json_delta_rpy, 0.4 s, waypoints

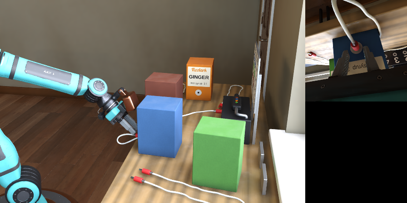R 533 39 73, 69 -22 -69, 31 95 0, 33. Base. Camera 582 -1279 717, 2 93 -37, 100 -3 -2

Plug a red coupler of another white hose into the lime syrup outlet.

{"arm": {"position": {"x": -14.6, "y": 4.3, "z": 35.6}, "rotation": {"roll": 0.0, "pitch": 0.1, "yaw": 0.0}}, "base": {"forward": -0.1, "left": -0.1, "turn_left": 0.0}}
